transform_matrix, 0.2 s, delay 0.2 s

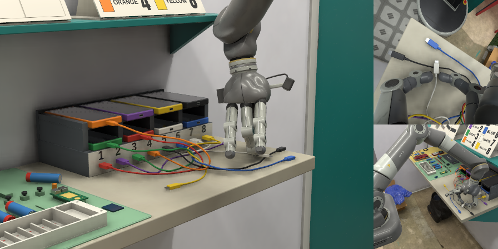R 586 88 11, -28 7 -96, -48 85 21, 11, tips 0 -18 158, 30 124 157, 0 16 160, -30 125 156. Camera -204 1061 352, 70 -68 -22, -70 -72 -1
matrix: -0.832 -0.477 -0.284 0.586 -0.515 0.854 0.072 0.088 0.209 0.206 -0.956 0.011; gripper: 0.011; thumb: 0.000 -0.018 0.158; index: 0.030 0.124 0.157; middle: 0.000 0.016 0.160; ring: -0.030 0.125 0.156

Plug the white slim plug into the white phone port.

matrix: -0.832 -0.477 -0.283 0.586 -0.515 0.854 0.072 0.087 0.208 0.206 -0.956 0.011; gripper: 0.008; thumb: 0.000 -0.015 0.158; middle: 0.000 0.014 0.160
